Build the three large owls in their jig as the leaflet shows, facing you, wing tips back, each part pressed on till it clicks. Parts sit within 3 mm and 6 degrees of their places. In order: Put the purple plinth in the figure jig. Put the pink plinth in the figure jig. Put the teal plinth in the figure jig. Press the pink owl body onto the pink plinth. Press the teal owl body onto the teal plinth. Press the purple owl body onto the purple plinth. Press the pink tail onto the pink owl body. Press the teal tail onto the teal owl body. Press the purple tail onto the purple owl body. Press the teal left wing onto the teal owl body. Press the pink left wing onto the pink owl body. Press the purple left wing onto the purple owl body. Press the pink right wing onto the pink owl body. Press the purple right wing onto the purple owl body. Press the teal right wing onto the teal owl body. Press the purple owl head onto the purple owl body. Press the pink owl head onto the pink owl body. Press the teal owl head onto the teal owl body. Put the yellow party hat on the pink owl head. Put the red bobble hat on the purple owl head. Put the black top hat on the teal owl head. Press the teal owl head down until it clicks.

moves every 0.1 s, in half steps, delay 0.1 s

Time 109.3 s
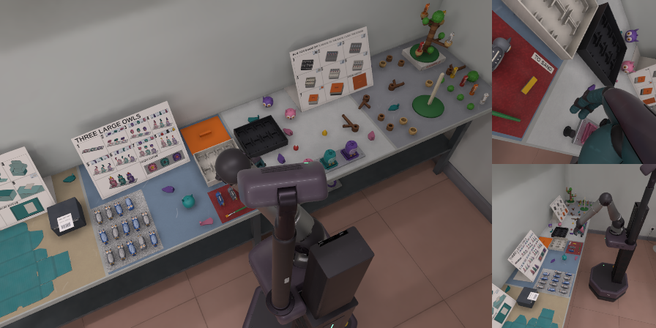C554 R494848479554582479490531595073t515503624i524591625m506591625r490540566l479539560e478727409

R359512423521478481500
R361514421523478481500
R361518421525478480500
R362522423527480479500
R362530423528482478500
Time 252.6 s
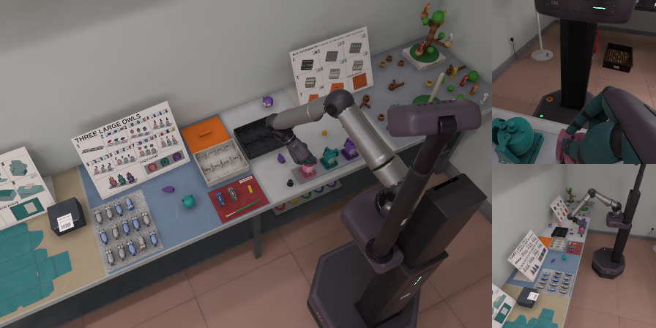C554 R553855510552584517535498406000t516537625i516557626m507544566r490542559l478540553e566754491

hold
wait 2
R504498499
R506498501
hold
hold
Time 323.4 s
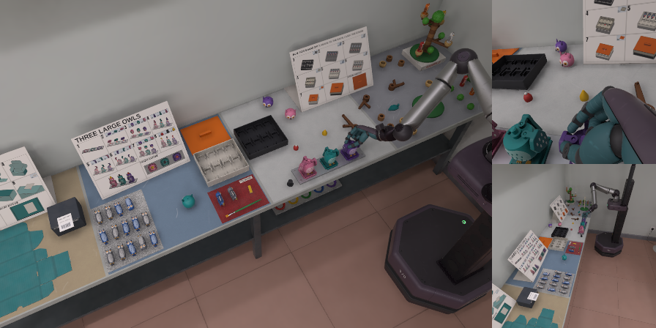C554 R595858531433571476466500594005t516533624i516561626m507545567r490541559l478540554e698775563

R502498499t499499500i499501500r500498503l500500503
Rr500498503
Rm500500502r500499503
Rt500505500i501495500m499499506r500500504l501499503
R503500500500502500500
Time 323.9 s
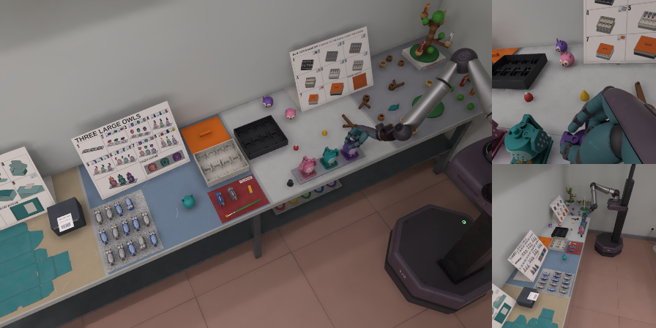C554 R595857531433571476466500594006t515532624i515562626m507544569r490540563l478540557e698775563

Rt500505500i501494500
R503500500500504500500t500505500i500500499
Rt500503499i500496499
Rt501508497i501492497m500500498r500501498l500500499
R503500500t501512495i502487496m500500497r500500497l500500497
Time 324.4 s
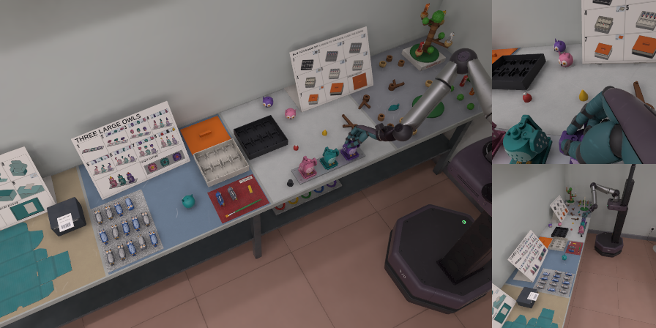C554 R595857531433571477468500595000t515536625i516558626m506544574r490540566l479539559e698775563

R503502500t501513495m500500497l501500497
R502504499t500509497i501492497m500500497r500500497
Rt500507498i501494498m500500497r500500497l501501498
R502504499t500509497i501493497m500500497l500500498
Rt500510497i501492497m500500497r500500497l500500498
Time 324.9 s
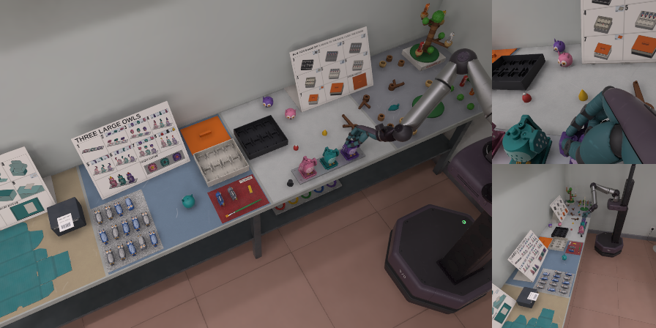C554 R595858531433571477468500595000t516537624i516555625m506544570r491540562l479539556e697775563

R503504500t500512496i501490496m500500497l500500498
Rt501513496i502489496m500500497r500501497l500501498
Rt500510497i501492497m500500497l500501498
R502504499t500506498i500495498r499501499l500501499
Rm501500500r499502500l500501500
Rt500504499i501497499m500500501r500501500l500500501
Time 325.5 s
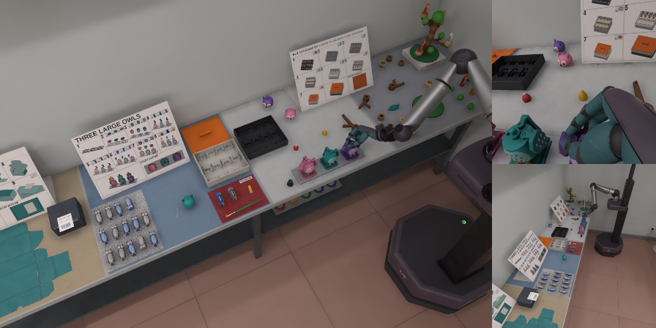C554 R595858531433570477468500595000t516536624i516555625m506544565r490541558l479541552e698776563

R502500499t500501500i501500500r501500500
R502498499t500498500i500502500r501499500l500499500
R502492499t500496500i500504500r500499500
R502490499
hold
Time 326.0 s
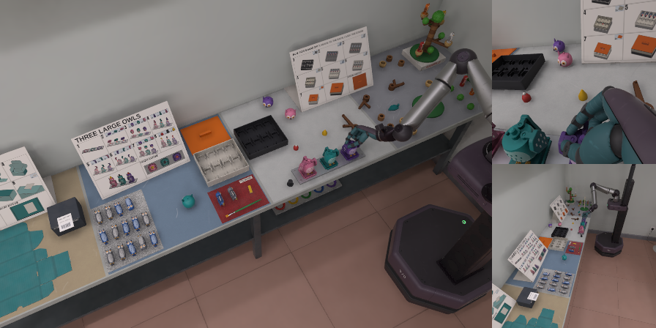C554 R595858531433571477468500595002t516534624i517558625m506544566r491541558l478540553e697775563

hold
Rt500499500i499501500m500500502r500500502l500500502
Ri499502500l501499504
Rt499499500m500500502r499501505l500499503
R503496500t499498500i499503500m500500502r499500504
R503476500m500500502r500500502l500500502
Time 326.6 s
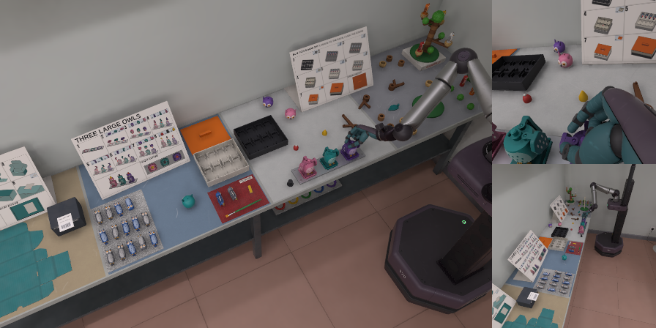C554 R595857531433571477468500595006t516532624i516561625m506544568r490541561l479539556e698774563

R503450500501498502500m500500502r500500502
R506414501506496501500m500500502r500500502e526430487
R509388505516494500500m500500502l501500502e534406478
R520380512533486499500m500500502r500500502
R529388520550478499500m500500502
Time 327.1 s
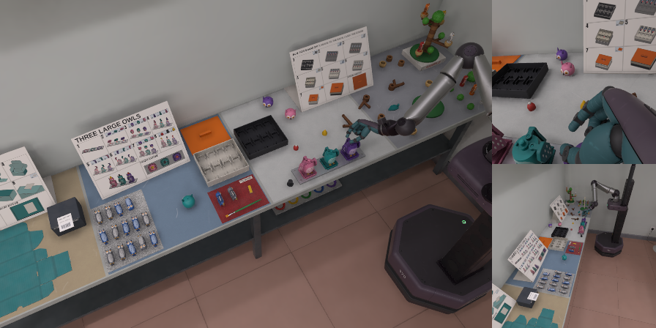C554 R595843532433572479466495594009t515530624i515564625m506544571r490541565l479539559e702761560

R537416527563470499500m500500502
R542446533572466497500m500500502
R545472534575464494500m500500502
R546488535576464493500e533470489
R546496535577464490500e532478492
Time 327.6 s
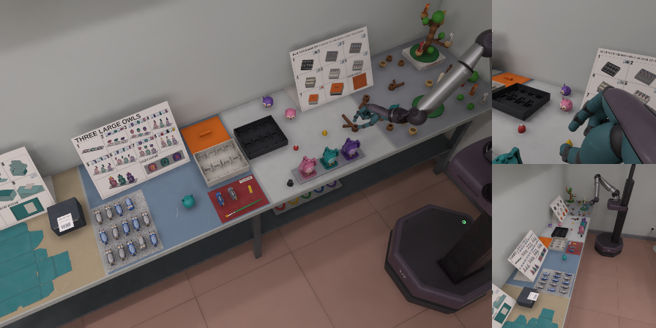C554 R603830538437578500447458573009t515530624i515564625m506544574r490541566l479539559e711746554

R547498537575462489500
R548500538573462486500
R548500538573462483500
R551502539572462481500
R552500540573460480500
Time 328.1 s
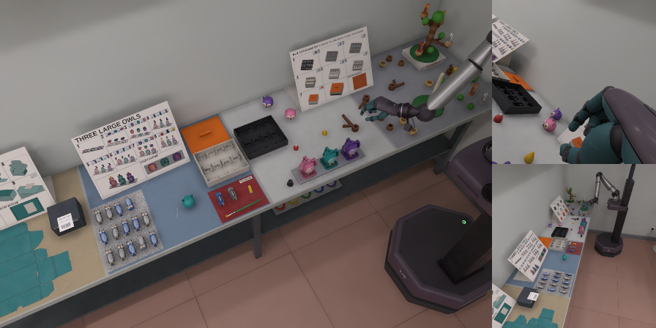C554 R611830546441578523430437533009t515530624i515564625m506544574r490541566l479539559e716742552

R555500543571460477500
R556500545570460475500
R559502548567458472500
R561502551565456469500
R565502556561454467500
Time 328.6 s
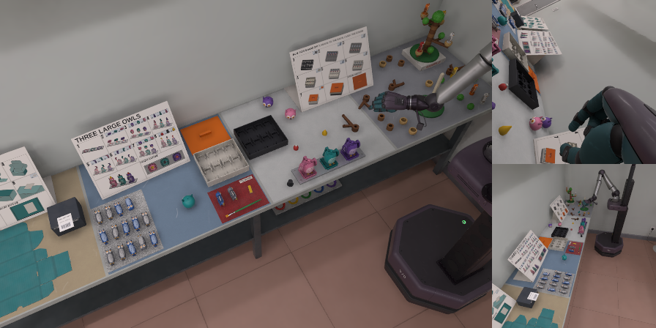C554 R622830556443570544418446480009t515530624i515564625m506544574r490541566l479539559e724735547

R569500560558454467500
R572500565554452465500e527466463
R576500570548450464500e505462458
R578498576541446462500
R583500579533442461500
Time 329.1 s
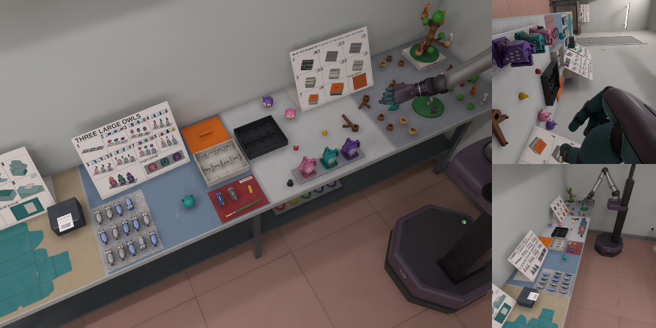C554 R637830571442562552426486435009t515530624i515564625m506544574r490541566l479539559e731727538

R590500584523436464500
R594500586512432467500
R597500589504428473500
R598502591497426480500
R595520591488428489500
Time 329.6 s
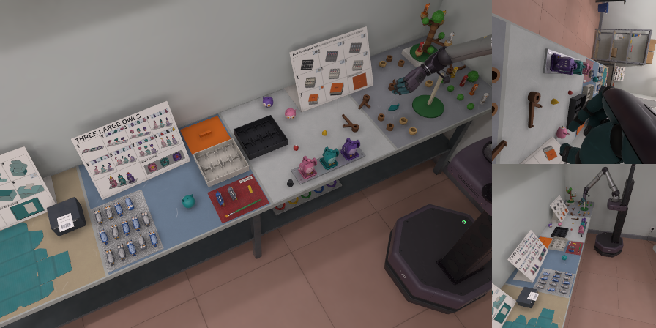C554 R654829588436569534462509408009t515530624i515564625m506544574r490541566l479539559e727730542

R590544584485432497500e470622603
R571582566486444501500e456636599
R549616545488460504500e450638585
R527636524491474505500e452632569
R514642512495484504500
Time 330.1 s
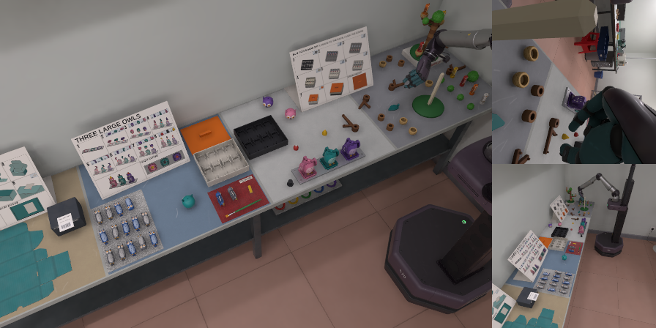C554 R668840601431572503499503400009t515530624i515564625m506544574r490541566l479539559e722750558

R508626504
R504602499
R502566499
R500534497500500500500
hold
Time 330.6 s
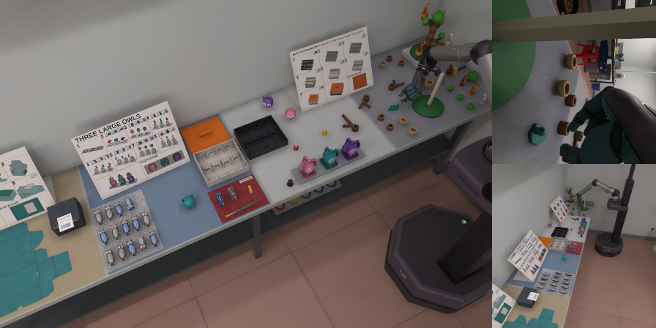C554 R670864603429571496506500400009t515530624i515564625m506544574r490541566l479539559e717769566

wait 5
R499500498
hold
hold
R499516498500498500500
R499530498e478530505
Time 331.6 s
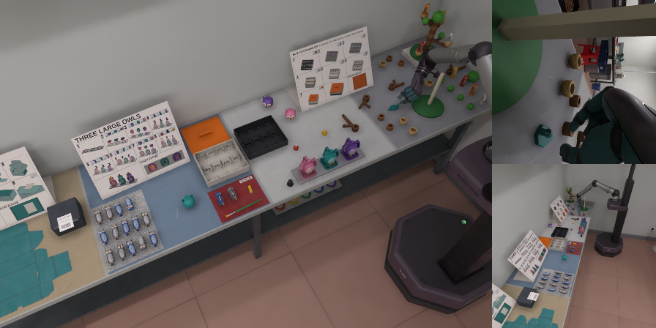C554 R670866603429571496506500400009t515530624i515564625m506544574r490541566l479539559e716771566

R499536498500496500500
R499530498
R499526498
R500524497
R500524497
